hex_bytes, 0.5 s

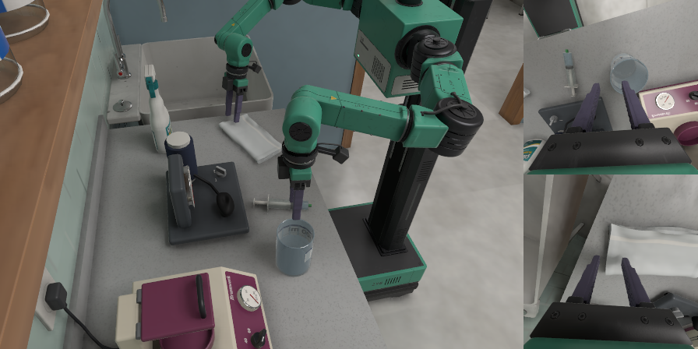R -99 778 1096, -13 98 -16, 58 -5 -81, 40. L 72 658 587, 0 100 0, 6 0 -100, 40. Camera 812, 0 69 72, 100 0 0

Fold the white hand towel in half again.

82F80F8D07E97FB8039FF8008008008008008007FD
